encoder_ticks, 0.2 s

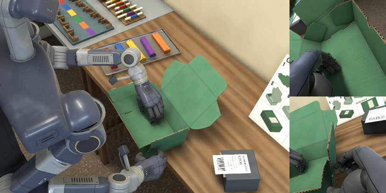R joints 15 -46 12 124 76 -47 -14, 310 -155 63, 37 77 -53, 90 -43 0, 41, tips 15 19 125, 21 74 126, 4 75 125, -13 75 122, -28 77 109. L joints 40 45 -80 89 71 -70 -49, 428 36 17, 1 0 -100, -4 100 0, 58, tips 15 -10 124, 21 -82 125, 4 -83 125, -12 -85 122, -27 -87 109. Torso joints 594. Base. Camera -173 -942 1259, 37 61 -70, 84 -54 -3
2220,1523,2187,3454,2912,1508,1892,41,15,19,125,21,74,126,4,75,125,-13,75,122,-28,77,109,2502,2556,1136,3056,2858,1249,1487,58,15,-10,124,21,-82,125,4,-83,125,-12,-85,122,-27,-87,109,594,0,0,2048

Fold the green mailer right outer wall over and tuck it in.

2227,1506,2149,3453,2903,1537,1876,41,15,19,124,21,74,125,4,75,125,-13,75,122,-28,77,109,2509,2542,1128,3040,2857,1259,1465,58,15,-10,125,21,-83,125,4,-84,125,-12,-84,122,-28,-86,109,593,0,0,2048
